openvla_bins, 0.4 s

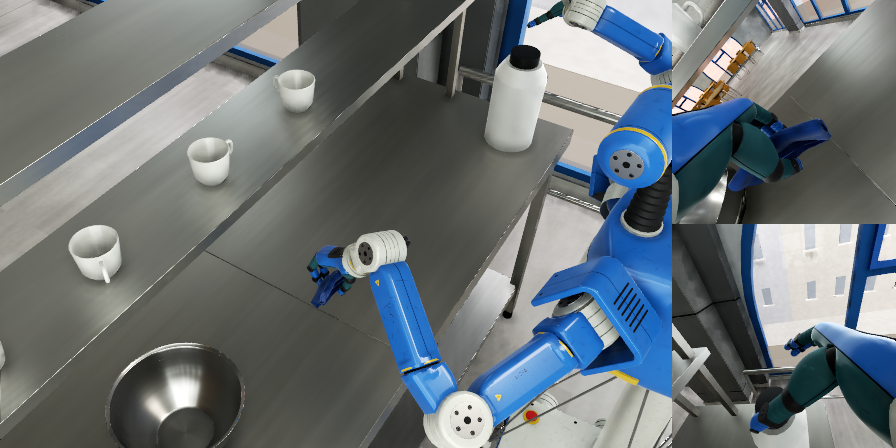R 535 -526 1786, -49 5 87, 77 -45 46, 96, tips 15 -13 123, 21 106 124, 4 106 125. L -6 125 1454, -6 69 72, 80 46 -37, 26, tips 16 -26 124, 22 -66 125, 5 -68 124. Camera 1286, 0 -72 -70

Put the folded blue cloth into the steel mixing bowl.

128 128 128 128 128 128 255 128 128 128 128 128 128 128 128 128 99 152 97 129 107 108 30 128 128 128 128 128 128 128 128 128
